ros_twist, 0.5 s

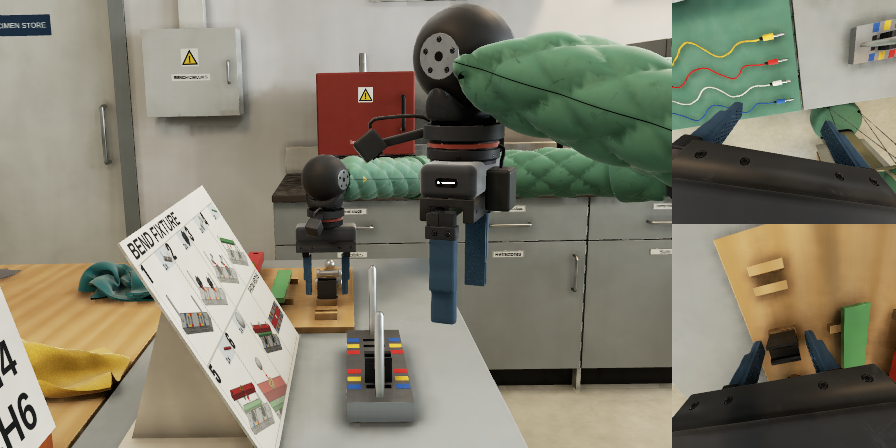R 802 -203 44, 1 1 -100, 100 -3 1, 57. L 678 452 233, 0 0 -100, -42 -91 0, 110. Camera 802 1063 420, -2 -98 -20, -100 2 -2

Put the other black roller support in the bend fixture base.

right_twist: {linear: {x: 0.001, y: 0.003, z: 0.013}, angular: {x: -0.01, y: 0.02, z: -0.02}}
right_gripper: {position: 0.049}
left_twist: {linear: {x: 0.000, y: 0.001, z: 0.000}, angular: {x: 0.00, y: 0.00, z: 0.00}}
left_gripper: {position: 0.110}
